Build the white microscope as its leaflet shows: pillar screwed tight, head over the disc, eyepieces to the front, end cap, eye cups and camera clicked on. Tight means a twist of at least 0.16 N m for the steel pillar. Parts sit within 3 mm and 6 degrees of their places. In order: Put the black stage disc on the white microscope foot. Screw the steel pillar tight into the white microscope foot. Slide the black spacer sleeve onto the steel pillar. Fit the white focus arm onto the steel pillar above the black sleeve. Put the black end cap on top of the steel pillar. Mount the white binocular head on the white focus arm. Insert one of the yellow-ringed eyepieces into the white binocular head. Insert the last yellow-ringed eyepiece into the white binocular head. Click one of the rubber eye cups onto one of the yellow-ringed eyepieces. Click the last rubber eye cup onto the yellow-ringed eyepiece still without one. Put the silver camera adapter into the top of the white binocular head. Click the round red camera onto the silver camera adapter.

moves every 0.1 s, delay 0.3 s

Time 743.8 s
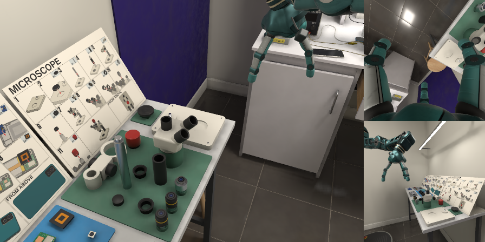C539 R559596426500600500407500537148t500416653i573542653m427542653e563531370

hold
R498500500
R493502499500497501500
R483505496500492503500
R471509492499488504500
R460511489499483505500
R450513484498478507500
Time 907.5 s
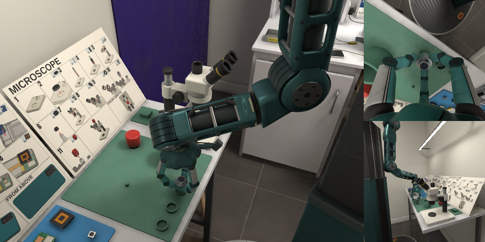C539 R499659385500600500464500407027t500477652i519511652m482511652e554575373

R500493501
R500485501500499499500
R499475503
R498467506500499500500
R497461513500498500500
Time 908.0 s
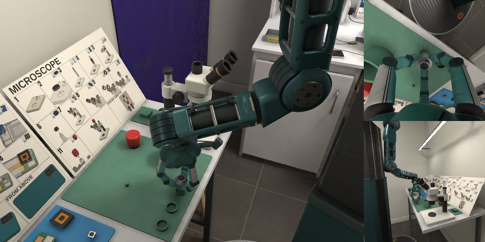C539 R499655385500600500465500407027t500477652i519511652m482510652e555575373

R496457520500498500500
R495456525500498500500
R495457528
R496458530501499500500
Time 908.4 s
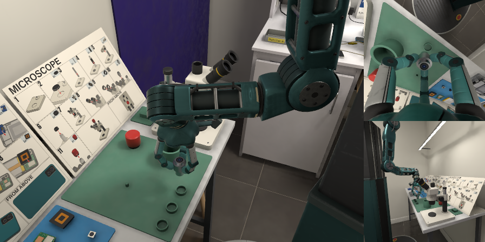C539 R498639390500600499467499406027t500477652i519511652m482510652e558575372

R497459532501499500500
R499460533501498500500
R500461534
R502463535
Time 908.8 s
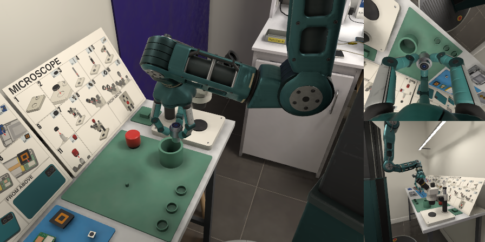C539 R496619405499600499469499405027t500477652i519511652m482510652e554575369

R504465537500499500500
R508467539
R512469540501499499500
R516475541
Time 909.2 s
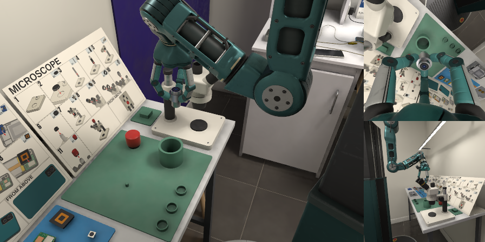C539 R498603420499600499470499405027t500477652i519511652m482510652e544576372

R518482541
R519489538501500500500
R518495533
R514499527
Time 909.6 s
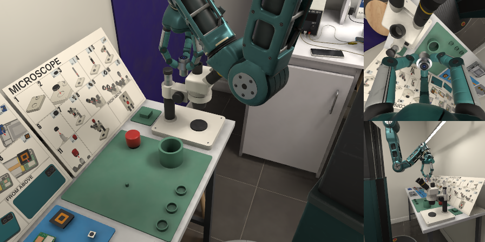C539 R504594436499600499471499404027t500477651i519511652m482510652e535575380

R511502521501501500500
R507505515
R504506508500501500500
R501504503
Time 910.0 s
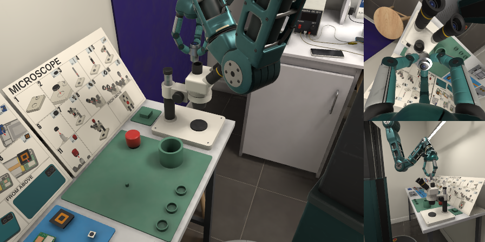C539 R510593448499600500470499404027t500477651i519511652m482510652e534574386

hold
hold
hold
R501504499
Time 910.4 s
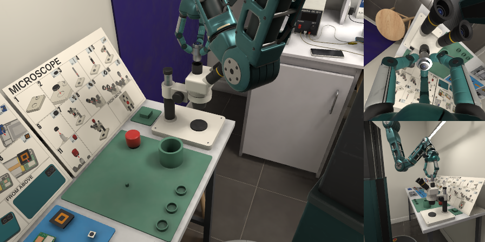C539 R511595450499600500470499405027t500477651i519511652m482510652e534574387

R502508499
R502510500
R500509500
R500510500
R500511500
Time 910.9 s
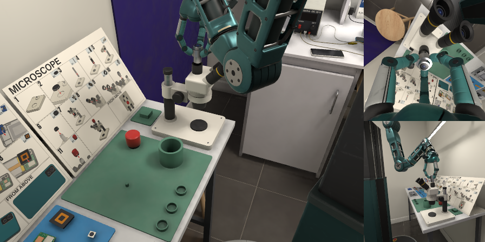C539 R512598450499600500470499405027t500477651i519511652m482510652e535575385

R500509500
R500507500
R500504501501500500500
hold
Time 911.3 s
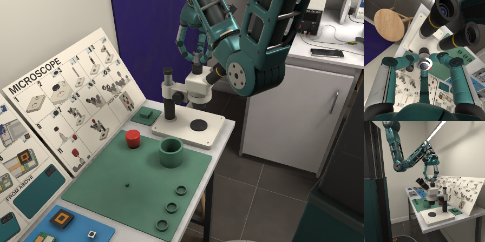C539 R511602450499600500470499405027t500477651i519511652m482510652e537575383

hold
Rt500522489i472483481m527484482
Rt500517493i478486487m521488488
Rt500506498i492495497m508496497
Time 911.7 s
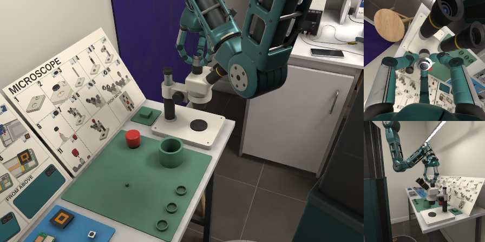C539 R511603450499600500470500405031t500476652i520512653m480511653e537575382

Rt500499500i501500500m499500500
Rt500499500
Rt500498500i501501500m499501500
R500500500i501501500m499501500
R500498500t500494500i506503500m494503500
R500490500t500490500i511506500m490506500
R500483500t500492500i508505500
R498481499m495503500
R495482498
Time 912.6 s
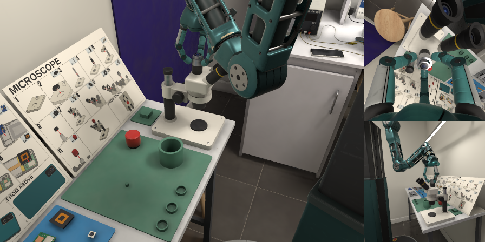C539 R511601450499600500470500405043t500469652i526515653m475514653e536575383

R487486497
R478490495500499500500
R467497492499498500500
R459504489
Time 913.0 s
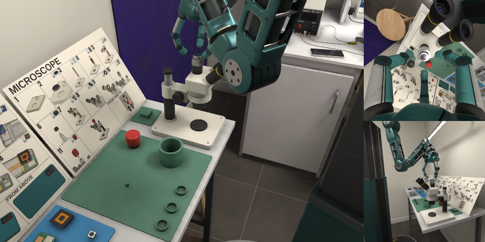C539 R508593449499600501470500405053t500465652i530518653m470517653e533574387

R455513487500498499500
R455521486
R457529486500498500500
R461534486
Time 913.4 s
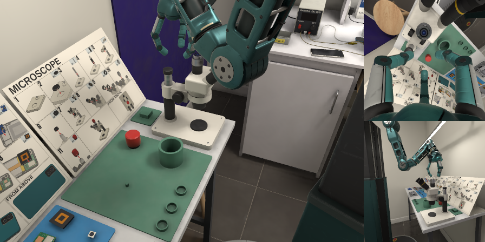C539 R493595445500600500472500404053t500465652i530518653m470517653e527573388

R466538486500498501500
R470542486500498501500
R474545487500498501500
R476546488500498501500
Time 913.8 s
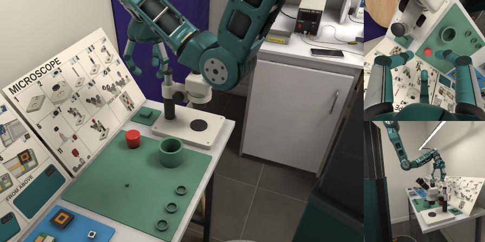C539 R475609439501600501475501403053t500465652i531518653m470517653e523572386

R480546489500498501500
R484544491500498501500
R490540493500498501500
R493534495500498501500
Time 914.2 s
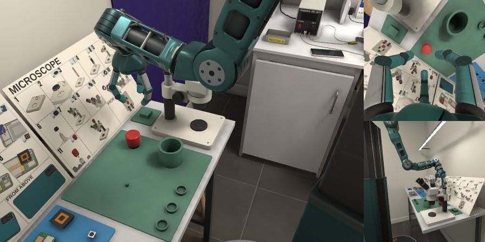C539 R465629434501600500478501403053t500465652i531518653m470517653e519571385

R496526497
R498520499500499500500
R500511500
R500503500
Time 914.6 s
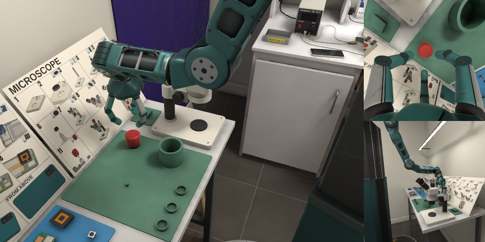C539 R462644432500600500480500402053t500465652i531518653m470517653e515570386

hold
hold
R501509499t500498500i501501500m498501500
R501519498
R500522499
